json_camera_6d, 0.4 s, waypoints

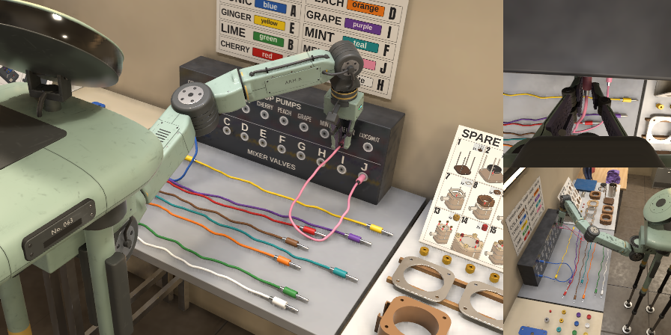R 232 -70 1552, 7 72 69, 87 29 -39, 15. Base. Camera 923, 4 -85 -52
{"arm": {"position": [0.232, -0.070, 1.552], "rotation": [0.483, -0.627, 0.611, 0.873, 0.290, -0.393], "gripper": 0.015}, "base": [0.000, 0.000, 0.000]}

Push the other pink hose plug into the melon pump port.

{"arm": {"position": [0.232, -0.068, 1.554], "rotation": [0.482, -0.636, 0.603, 0.873, 0.289, -0.394], "gripper": 0.028}, "base": [0.000, 0.000, 0.000]}
